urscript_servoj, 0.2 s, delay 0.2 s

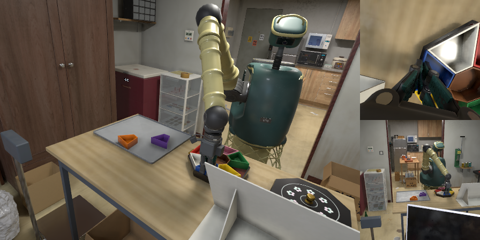R joints 144 18 12 108 -33 -43 -48, 715 -247 55, 0 0 -100, -96 30 0, 2. Torso joints 530. Camera 1409 -195 565, -88 -23 -40, -29 95 9
servoj([2.5123, 0.3147, 0.2132, 1.8857, -0.5775, -0.7471, -0.8317])
rq_move(250)
set_torso([0.530])

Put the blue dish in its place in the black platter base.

servoj([2.5130, 0.3162, 0.2122, 1.8881, -0.5787, -0.7454, -0.8330])
rq_move(205)
